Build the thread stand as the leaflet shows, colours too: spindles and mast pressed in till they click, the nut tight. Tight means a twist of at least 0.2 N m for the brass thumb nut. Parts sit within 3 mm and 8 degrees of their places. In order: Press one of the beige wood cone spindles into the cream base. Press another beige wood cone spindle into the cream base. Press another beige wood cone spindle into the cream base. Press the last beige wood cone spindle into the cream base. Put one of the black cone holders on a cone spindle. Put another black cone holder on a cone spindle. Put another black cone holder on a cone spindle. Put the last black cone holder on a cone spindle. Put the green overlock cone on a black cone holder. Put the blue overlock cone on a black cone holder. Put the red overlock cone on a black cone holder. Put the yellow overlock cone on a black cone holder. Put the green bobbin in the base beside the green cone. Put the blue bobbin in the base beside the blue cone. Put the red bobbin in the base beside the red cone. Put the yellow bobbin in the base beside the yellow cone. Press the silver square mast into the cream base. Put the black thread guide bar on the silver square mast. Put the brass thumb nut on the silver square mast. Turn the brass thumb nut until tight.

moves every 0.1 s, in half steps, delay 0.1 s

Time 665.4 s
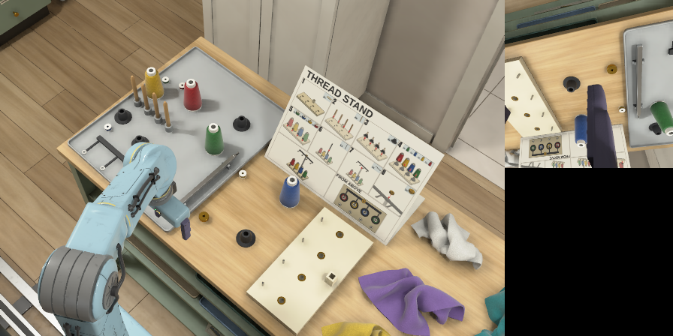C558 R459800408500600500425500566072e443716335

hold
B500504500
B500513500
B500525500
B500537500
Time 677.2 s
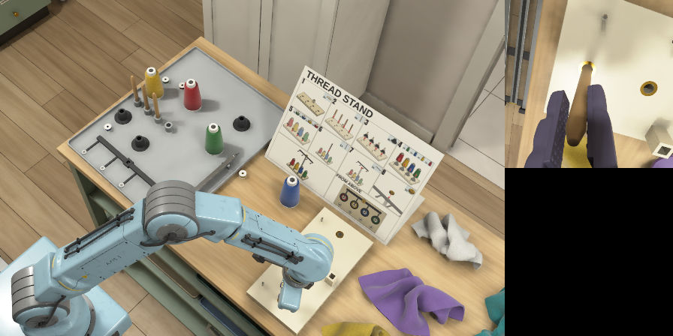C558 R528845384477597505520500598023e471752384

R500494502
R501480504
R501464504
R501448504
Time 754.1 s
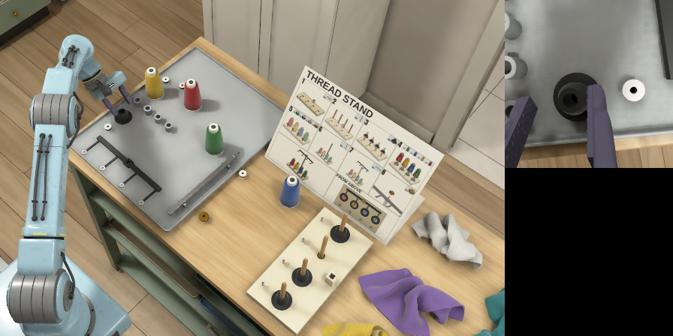C558 R413856521547579460434500425046e395786466

R503524504
R503518504
hold
R500502500
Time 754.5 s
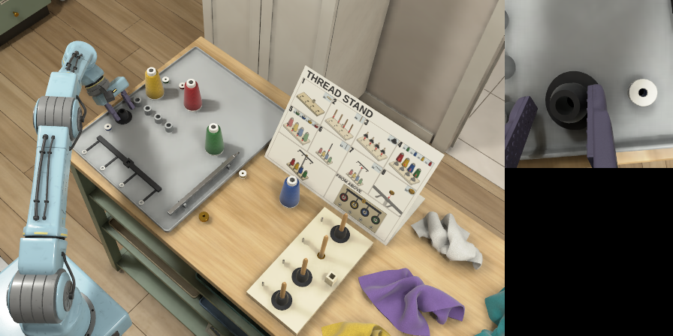C558 R414862521547579459434500425046e395790467

hold
hold
R500500500500500500460
R500500500500500500460
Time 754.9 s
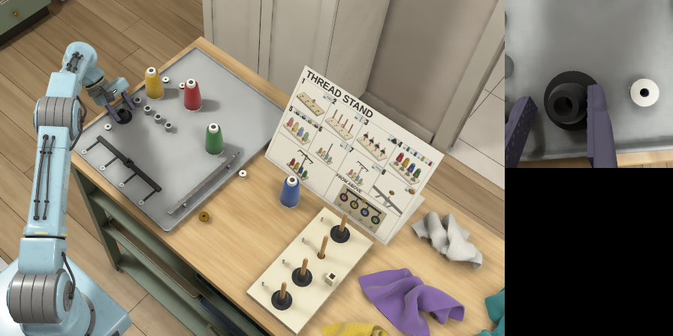C558 R414862521547579460434500425046e395790467

R500500500500500500460
R500500500500500500464
hold
hold
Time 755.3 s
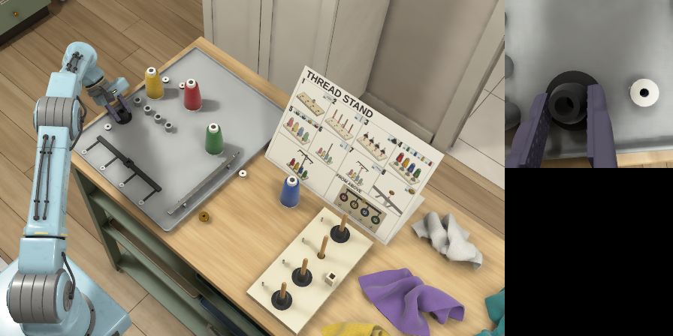C558 R414862521547579460434500425030e395790467

R500496500
R500480500
R500466500
R500464500
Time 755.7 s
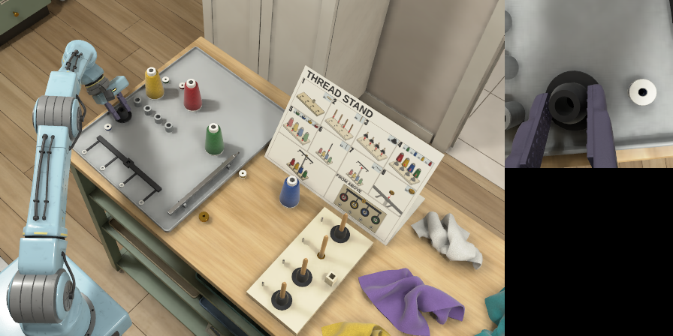C558 R414860521547579460434500425030e395789467

R500474500
R500486502
hold
hold
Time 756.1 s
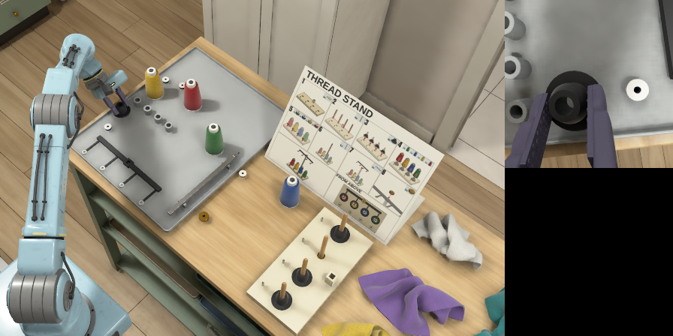C558 R414855521546579460434500425030e395786466

hold
R518490485
R539482467e536450482
R561478450
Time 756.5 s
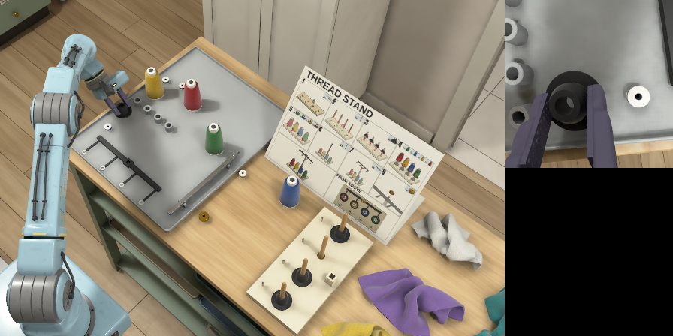C558 R416854519547579460434500425030e396784465

R573480439
R579482435
R582482434
R582484434
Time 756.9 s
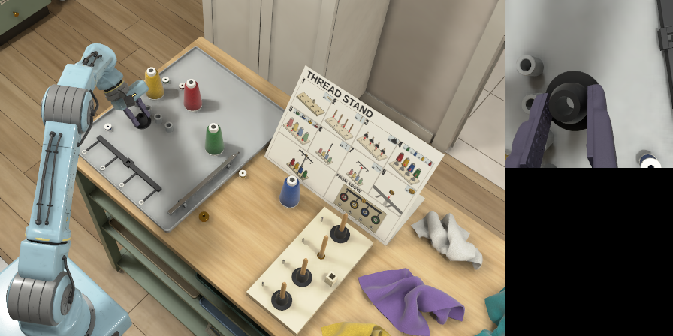C558 R433849506547579460434500425030e407769457

R582482434
R582482434
R582482434
R582482432e547464454
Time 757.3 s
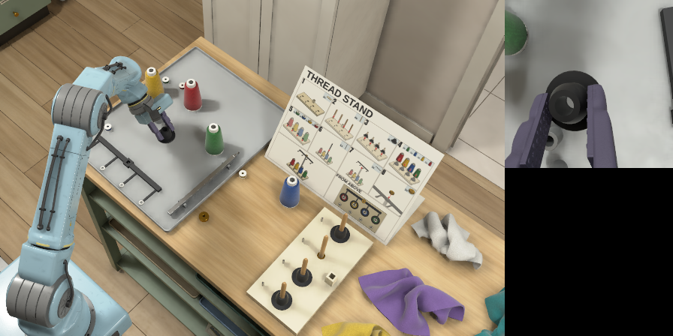C558 R451846491547579460434500425030e417758448

R580482432
R581482434
R582480434
R584480434
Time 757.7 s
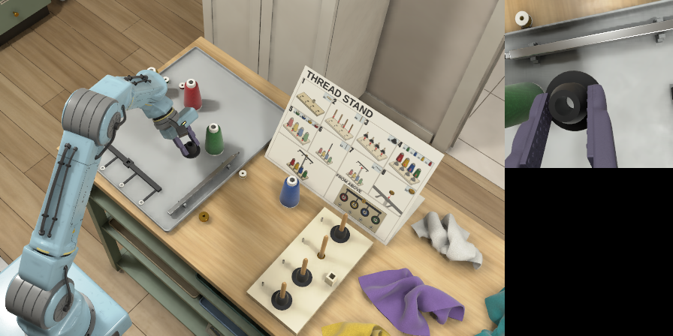C558 R469842476547579460434500425030e427750438

R581482434
R580482432
R580482430
R579482435
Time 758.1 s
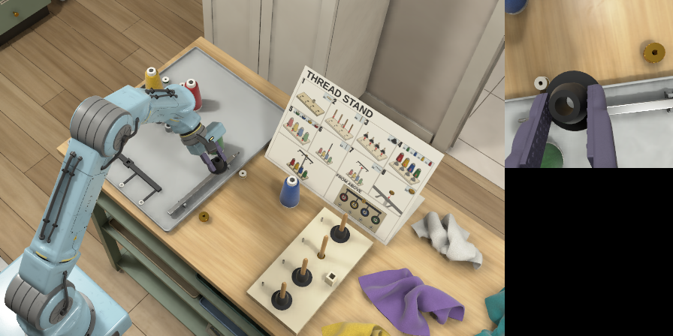C558 R488838461546579460434500425030e434745428

R581482434
R582482434
R582484434
R581484434
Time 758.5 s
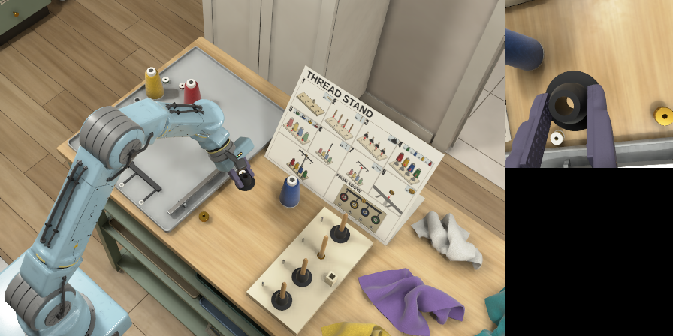C558 R506834447546579460434500425030e440742420

R581482434500500500500
R581480434e538502459
R582482434
R582484432
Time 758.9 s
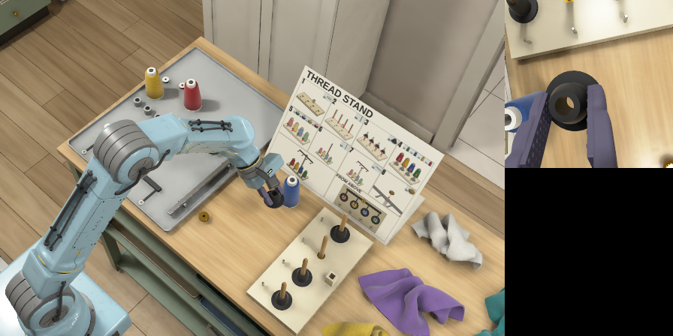C558 R524830432546579459434500425030e448742411

R580484432
R580484432
R580484432
R572490442
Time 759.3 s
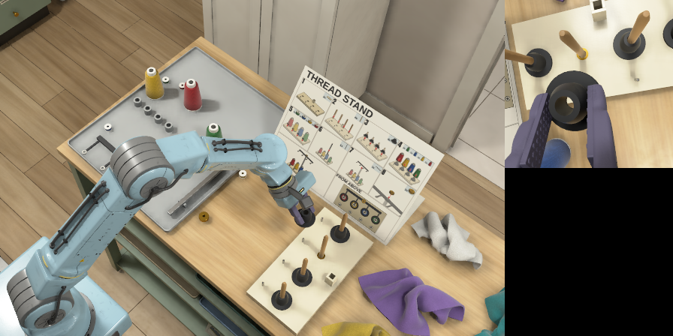C558 R542826417546579459434500425030e456744404

R555498455
R534510472
R515520490
R504514499
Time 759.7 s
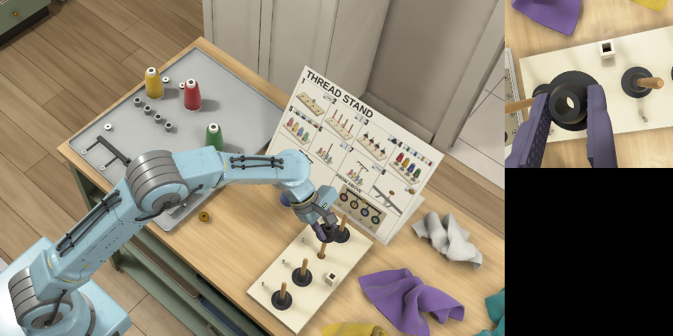C558 R552827409546579459434500425030e463748399

hold
hold
R498500500
R498502500
R500512500
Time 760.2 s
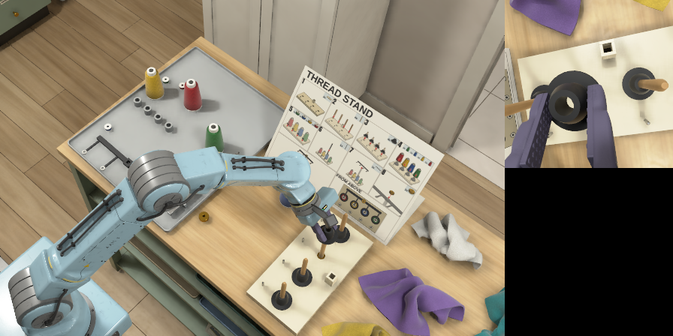C558 R552828409546579459434500425030e464749399

R500524502
R500530502
R500534502
R500546502
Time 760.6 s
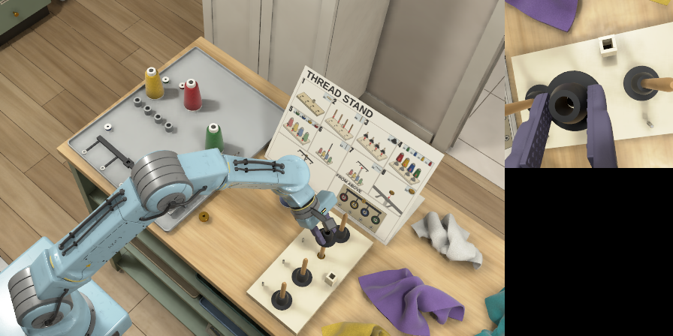C558 R552834409546579459434500425030e465751400

R500562502
R500570500
R500570500
R498562502
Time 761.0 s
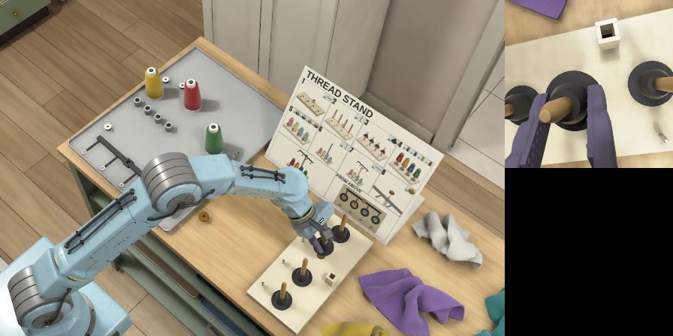C558 R553847409546579459434500425030e469757403

R498554502
R500540500
R500528500e512514500
R498514500
